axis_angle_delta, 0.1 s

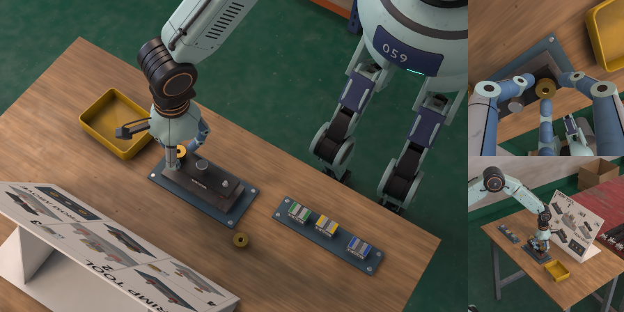R 506 -249 81, 0 0 -100, -90 -44 0, 37, tips 0 -26 147, 23 13 147, -23 13 146. Base. Camera 996 180 1191, -42 -26 -87, -54 84 1

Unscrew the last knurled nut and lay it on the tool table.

position: 0.0 0.0 -0.2; rotation: -0.08 0.04 -1.00 5.8; gripper: 2.7; thumb: 0.0 0.6 0.0; index: -0.4 -0.2 0.0; middle: 0.4 -0.2 0.0
